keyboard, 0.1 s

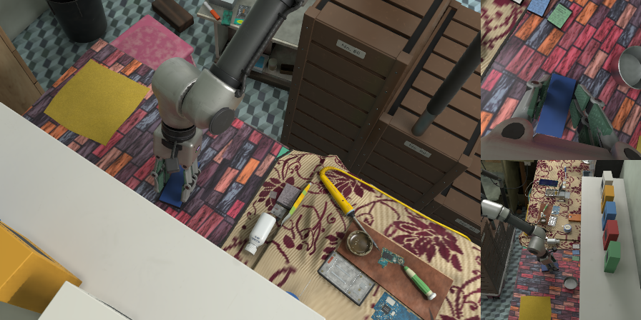R -127 884 358, -13 93 -35, -93 0 36, 46. Camera 911, 1 91 42, 100 -1 0

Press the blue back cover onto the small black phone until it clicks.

> a1 z17
